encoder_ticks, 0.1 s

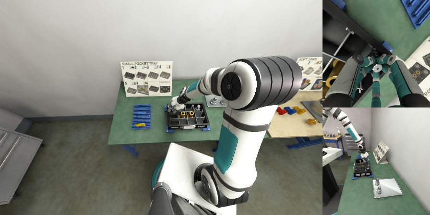R joints -29 25 124 35 20 -13, 467 282 74, 13 29 -95, 97 15 18, 19, tips 0 -18 146, 16 -6 146, 11 14 146, -11 14 146, -18 -6 147. Torso joints 718. Base. Camera 6 213 799, 50 19 -85, 35 -94 0
1717,2332,3455,2441,2273,1902,19,0,-18,146,16,-6,146,11,14,146,-11,14,146,-18,-6,147,718,0,0,2048

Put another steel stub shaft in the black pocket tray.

1718,2334,3453,2440,2275,1902,21,0,-19,146,17,-6,146,11,15,146,-10,15,146,-18,-6,146,717,0,0,2048
